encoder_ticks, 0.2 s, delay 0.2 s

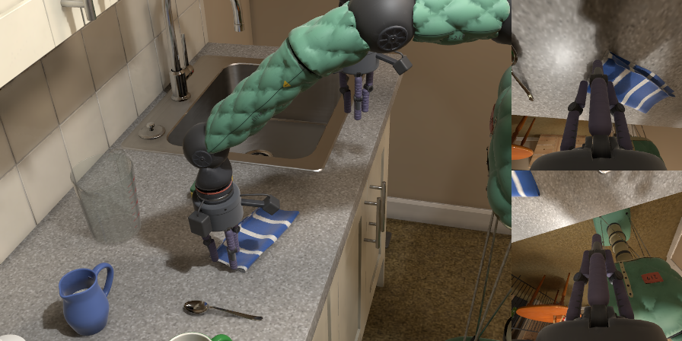R joints -35 38 18 95 -24 43 38, 436 110 184, 0 0 -100, 28 -96 0, 26. L joints 25 57 9 61 -21 49 34, 614 409 24, -2 -6 -100, 70 -71 3, 36. Torso joints 394. Camera 203 1252 831, 31 -77 -56, -94 -32 -8
1648,2479,2257,3129,1773,2536,2486,26,2327,2696,2147,2747,1805,2600,2433,36,394

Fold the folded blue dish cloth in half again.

1648,2481,2257,3127,1774,2538,2485,26,2331,2711,2150,2737,1801,2589,2430,36,394
